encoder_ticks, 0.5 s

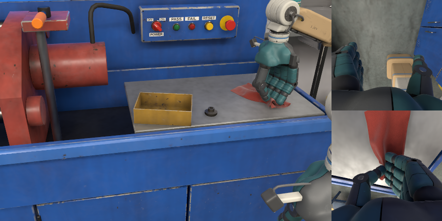R joints 10 31 105 -147 112 -6, 428 -380 37, -2 -1 -100, -96 -29 2, 0, tips 0 -14 180, 43 6 184, 14 6 184, -14 6 184, -43 6 184. L joints 50 12 49 14 -97 96, 661 241 47, 0 0 -100, 0 -100 0, 156, tips 0 97 180, 43 -93 183, 14 -93 183, -14 -93 183, -43 -93 183. Torso joints 561. Camera 968 536 495, -18 -87 -46, -98 20 1
2165,2400,3238,376,3327,1979,0,0,-14,180,43,6,184,14,6,184,-14,6,184,-43,6,184,2620,2184,2603,2204,945,3140,156,0,97,180,43,-93,183,14,-93,183,-14,-93,183,-43,-93,183,561

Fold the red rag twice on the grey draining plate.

2139,2459,3304,455,3332,2031,0,0,5,172,43,-3,180,14,-3,180,-14,-3,180,-43,-3,180,2618,2184,2606,2204,944,3140,156,0,97,180,43,-93,183,14,-93,183,-14,-93,183,-43,-93,183,561
